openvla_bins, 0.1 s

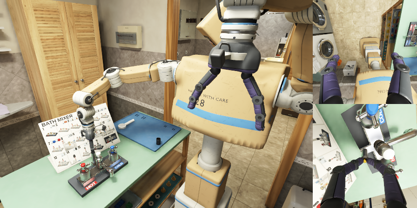R -352 255 949, -1 91 41, 41 37 -83, 7, tips 0 -11 145, 0 12 146. L 144 19 376, -2 92 39, -78 -26 57, 126, tips 0 75 146, 0 -74 147. Base. Camera 759, 1 -91 -40

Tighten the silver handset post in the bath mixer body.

129 128 128 127 166 144 0 128 128 128 128 128 128 128 128 128 128 128 128 255 128 128 128 128 128 128 128 128 128
